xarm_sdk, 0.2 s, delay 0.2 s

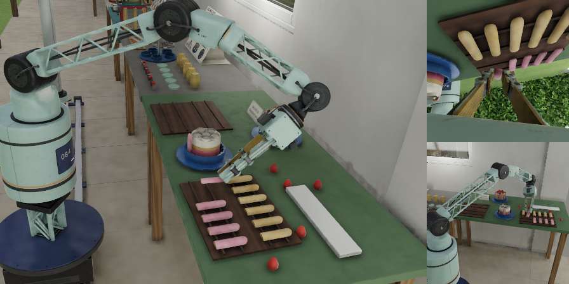R 846 -258 81, -63 -41 -66, 31 -91 28, 25. Base. Camera 1003 -1291 743, -17 86 -47, 97 23 7
arm.set_servo_cartesian([846.4, -257.7, 81.3, 157.4, 44.4, 2.6])
arm.set_gripper_position(122)
base.move(0.0, 0.0, 0.0)

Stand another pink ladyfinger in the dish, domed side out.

arm.set_servo_cartesian([859.6, -236.4, 91.3, 147.0, 34.8, -14.0])
arm.set_gripper_position(109)
